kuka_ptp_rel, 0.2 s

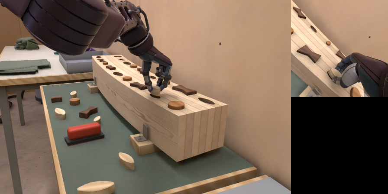R joints 45 37 -67 104 24 -69 57, 513 -89 934, 0 0 -100, 99 13 0, 14, tips 13 25 104, 20 51 106, 5 51 105, -8 36 47, -18 35 43. Torso joints 791. Base. Camera 215 -708 1126, 38 87 -31, 92 -39 1

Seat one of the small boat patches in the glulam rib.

PTP_REL {A1 -0.02, A2 -0.14, A3 -0.01, A4 -0.20, A5 -0.07, A6 0.07, A7 -0.03}
GRIP(0.1)
